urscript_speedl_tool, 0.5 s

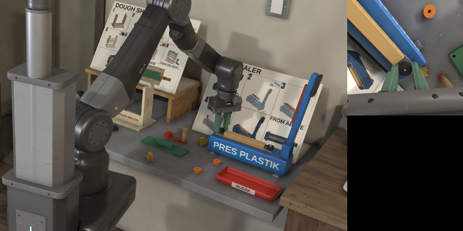R 246 783 1688, 0 100 0, -91 0 -42, 24. Base. Camera 866, 4 40 91, 100 -10 0

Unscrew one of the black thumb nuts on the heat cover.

speedl(in_tool([-0.001, 0.000, 0.000, -0.01, 0.00, -1.13]), a=5)
rq_move(226)
set_base([0.000, 0.000, 0.000])
